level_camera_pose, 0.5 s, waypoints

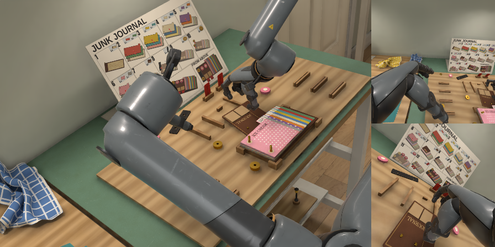R 57 720 1008, -7 99 9, -61 -12 78, 34, tips 17 12 113, 27 81 115, 6 44 75, -13 40 67. L -122 494 650, 34 79 51, 90 -12 -41, 96, tips 17 13 122, 29 -106 123, 6 -107 125, -18 -107 121. Base. Camera 1581, -9 61 79, 99 14 0
R514680502493599509439488578034t500500500i500500500m500500500r500500500 L469624412534579551590488459096t500500500i500500500m500500500r500500500 B500500500

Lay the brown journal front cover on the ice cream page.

R514681502493599509439488578025t500506494i499494494m500500499r500500499
